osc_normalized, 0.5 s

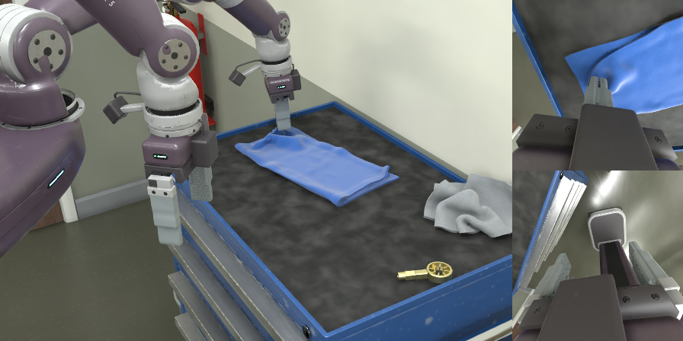R 344 64 225, 0 0 -100, 0 -100 0, 94. L 291 697 45, 6 5 -100, 42 -91 -2, 2. Camera 685 -619 708, -29 82 -49, 95 30 -6

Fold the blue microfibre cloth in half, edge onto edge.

[0.000, 0.000, 0.000, 0.000, 0.000, 0.000, -1.00, 0.000, 0.000, 0.000, 0.000, 0.000, 0.000, 1.00]
